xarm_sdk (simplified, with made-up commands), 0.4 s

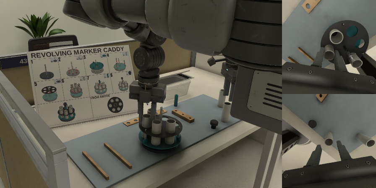R 361 -327 874, 0 0 -100, 76 -64 0, 45. L 472 23 857, 0 0 -100, -87 -50 0, 29. Base. Camera -40 581 1268, 64 -66 -39, -71 -70 3
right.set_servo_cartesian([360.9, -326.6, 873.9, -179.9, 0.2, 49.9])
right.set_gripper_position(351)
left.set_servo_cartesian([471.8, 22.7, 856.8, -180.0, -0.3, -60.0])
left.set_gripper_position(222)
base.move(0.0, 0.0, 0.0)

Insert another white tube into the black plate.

right.set_servo_cartesian([359.1, -327.2, 870.4, -179.9, 0.0, 49.8])
left.set_servo_cartesian([471.7, 22.3, 856.0, -180.0, -0.2, -60.0])
left.set_gripper_position(338)
